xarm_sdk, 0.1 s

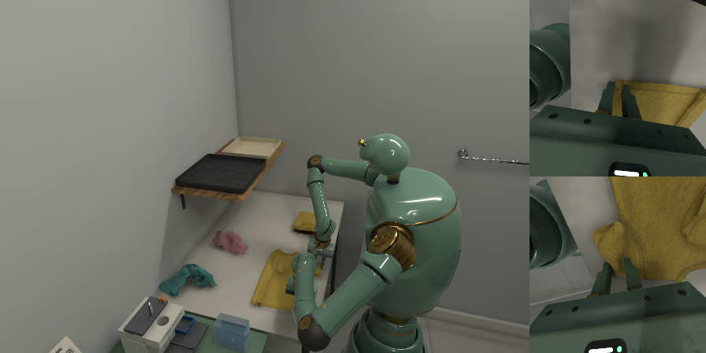R 326 -98 15, 11 0 -99, 99 0 11, 23. L 353 154 14, 6 0 -100, 100 0 6, 15. Base. Camera 170 1057 1010, 29 -85 -43, -95 -30 -3
right.set_servo_cartesian([325.7, -97.7, 15.0, 174.0, -0.1, 89.8])
right.set_gripper_position(178)
left.set_servo_cartesian([353.1, 153.7, 14.4, 176.5, 0.2, 89.8])
left.set_gripper_position(117)
base.move(0.0, 0.0, 0.0)

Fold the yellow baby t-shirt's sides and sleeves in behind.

right.set_servo_cartesian([329.6, -98.0, 14.6, 173.9, -0.1, 89.8])
right.set_gripper_position(108)
left.set_servo_cartesian([355.6, 154.6, 12.0, 176.9, -0.2, 89.8])
left.set_gripper_position(94)
base.move(-0.2, 0.1, 0.0)
